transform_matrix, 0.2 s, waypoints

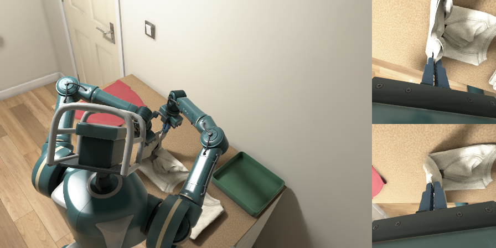R 520 52 185, -5 22 -97, -32 -93 -19, 4. L 395 95 183, 19 12 -97, -33 -93 -18, 4. Base. Camera -329 -362 1097, 69 26 -67, 42 -90 9
right matrix: 0.946 -0.321 -0.051 0.520 -0.303 -0.928 0.218 0.052 -0.117 -0.191 -0.975 0.185; gripper: 0.004
left matrix: 0.924 -0.330 0.191 0.395 -0.355 -0.927 0.118 0.095 0.138 -0.177 -0.974 0.183; gripper: 0.004
base: 0.000 0.000 0.000

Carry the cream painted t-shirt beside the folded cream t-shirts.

right matrix: 0.948 -0.318 -0.032 0.505 -0.299 -0.918 0.262 0.010 -0.113 -0.239 -0.964 0.173; gripper: 0.000
left matrix: 0.922 -0.325 0.210 0.379 -0.361 -0.918 0.166 0.053 0.139 -0.229 -0.964 0.171; gripper: 0.000
